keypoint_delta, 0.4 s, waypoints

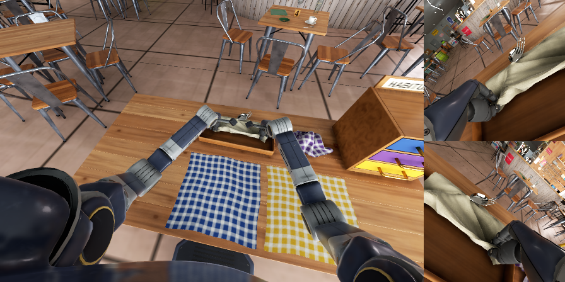R 248 634 480, 0 100 1, 20 -1 98, 0, tips 16 41 125, 22 53 126, 4 49 126, -13 46 122, -28 49 110. L 20 632 528, 1 100 2, -20 2 -98, 0, tips 18 -49 123, 24 -61 128, 5 -41 121, -12 -47 122, -27 -49 110. Base. Head 12 54. Camera 661, 0 81 58, 100 0 0

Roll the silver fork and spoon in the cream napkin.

R498501487501500495503500504t504537481i496478490m501490495r500501500l500500500 L496503487498501499497501499t502472484i495529488m500501500r500500500l500500500 B500500500 E499500
